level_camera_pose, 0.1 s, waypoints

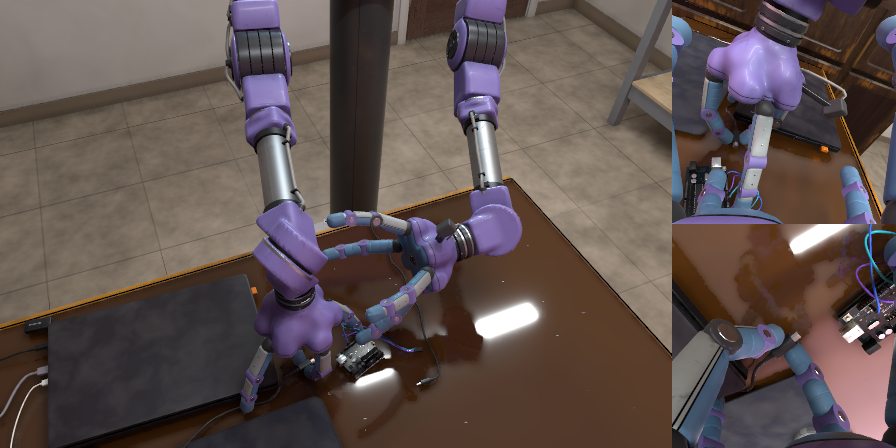R -47 885 510, 4 100 -5, 63 -7 -77, 7, tips 0 -13 178, 116 0 177, 1 14 179, -116 0 177. L 29 754 584, -93 7 -36, -21 -91 36, 195, tips 0 110 179, 110 0 179, -1 -114 177, -110 0 179. Camera 904, 0 73 69, 100 -1 0
R488721377504600495563493423007t500500500i500500500m500500500r500500500 L507688396407507464479409536195t500500500i500500500m500500500r500500500

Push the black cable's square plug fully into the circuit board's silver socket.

R488722377504600495564493423000t499508495i500500499m500488493 Lm501503501
